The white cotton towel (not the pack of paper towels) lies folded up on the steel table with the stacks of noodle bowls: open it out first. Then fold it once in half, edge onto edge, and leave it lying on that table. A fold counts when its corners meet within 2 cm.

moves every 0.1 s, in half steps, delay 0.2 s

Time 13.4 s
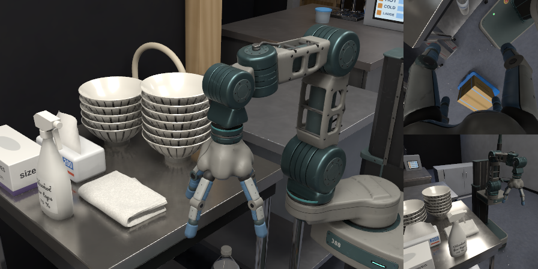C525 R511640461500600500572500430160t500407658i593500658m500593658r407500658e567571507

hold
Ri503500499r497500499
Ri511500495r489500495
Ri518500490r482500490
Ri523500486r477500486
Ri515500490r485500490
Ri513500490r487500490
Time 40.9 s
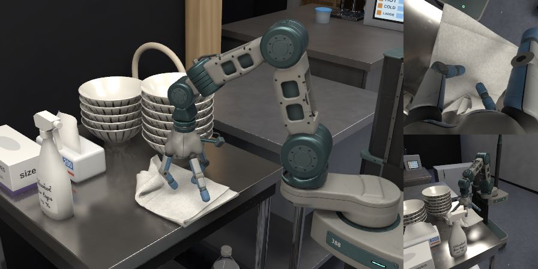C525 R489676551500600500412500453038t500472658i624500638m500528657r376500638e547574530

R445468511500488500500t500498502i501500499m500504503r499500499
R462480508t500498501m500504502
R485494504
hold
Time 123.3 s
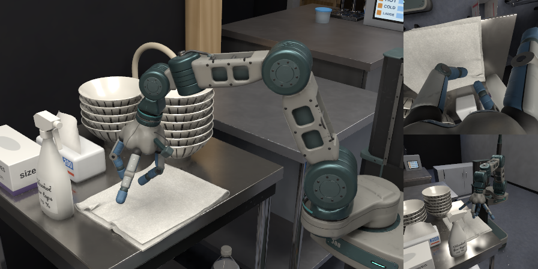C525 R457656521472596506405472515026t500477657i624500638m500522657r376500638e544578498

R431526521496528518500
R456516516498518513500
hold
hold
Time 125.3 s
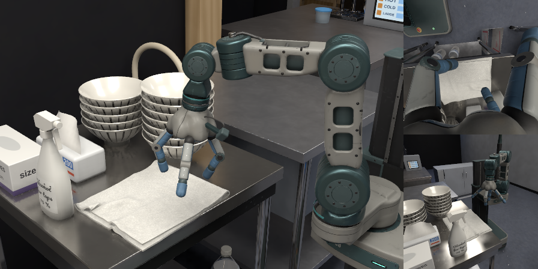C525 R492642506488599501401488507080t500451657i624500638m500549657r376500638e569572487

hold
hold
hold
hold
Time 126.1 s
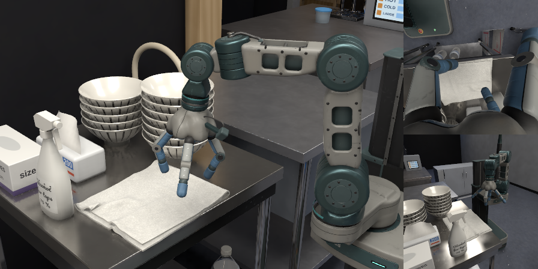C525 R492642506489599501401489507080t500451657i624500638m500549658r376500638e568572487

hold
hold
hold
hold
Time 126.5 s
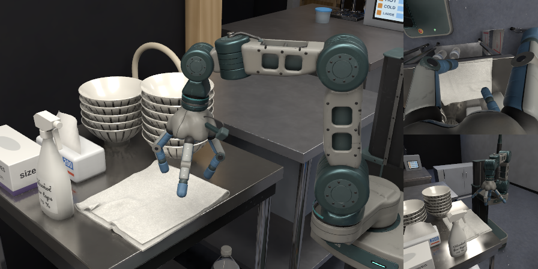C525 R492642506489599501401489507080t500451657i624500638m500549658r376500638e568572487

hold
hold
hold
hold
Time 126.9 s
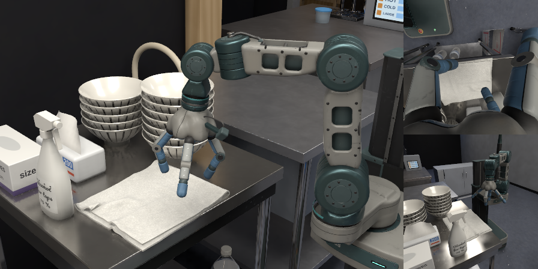C525 R492642506489599501401489507080t500451657i624500638m500549658r376500638e568572487

done
